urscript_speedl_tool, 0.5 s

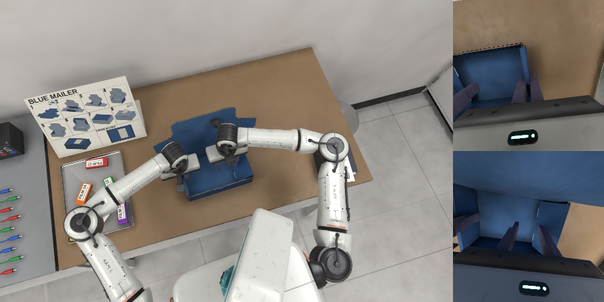R 9 1122 389, 0 100 1, 95 0 31, 52. L -147 1148 340, -1 100 1, -95 -1 -31, 9. Base. Camera 1181, 1 93 37, 100 -1 0

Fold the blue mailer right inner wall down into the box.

speedl(in_tool([0.000, 0.024, -0.107, 0.09, -0.01, 0.00]), a=5) # right
rq_move(151) # right
speedl(in_tool([0.000, 0.000, 0.000, 0.00, 0.00, 0.00]), a=5) # left
rq_move(242) # left
set_base([0.000, 0.000, 0.000])
